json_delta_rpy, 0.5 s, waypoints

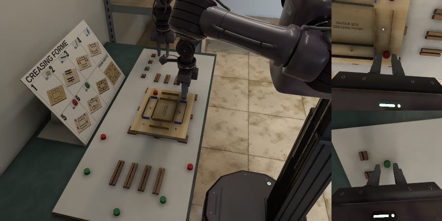R 561 -371 51, 0 0 -100, -100 0 0, 30. L 408 -94 58, 0 0 -100, 0 -100 0, 22. Base. Camera 295 738 733, 16 -72 -68, -98 -22 0

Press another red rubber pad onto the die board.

{"right": {"position": {"x": -0.1, "y": 0.3, "z": 0.1}}, "left": {"position": {"x": -12.3, "y": 53.3, "z": 25.0}, "rotation": {"roll": -0.1, "pitch": 0.0, "yaw": 0.0}, "grip": 0.27}, "base": {"forward": -0.1, "left": -0.1, "turn_left": 0.0}}
